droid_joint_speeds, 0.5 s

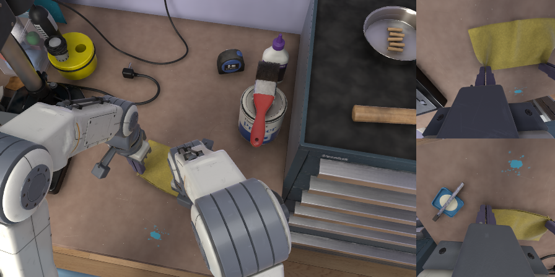R joints -32 20 127 1 33 -133, 562 -5 24, -1 0 -100, 26 97 0, 2. L joints -8 18 125 0 37 -9, 618 140 46, 0 0 -100, -28 -96 0, 2. Torso joints 556. Camera 294 -100 924, 44 10 -89, 19 -98 -1

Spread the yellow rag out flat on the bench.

[0.01, -0.06, -0.06, 0.00, 0.12, -0.01, 0.96, 0.00, 0.00, 0.00, 0.00, 0.00, 0.00, 0.96, 0.000]
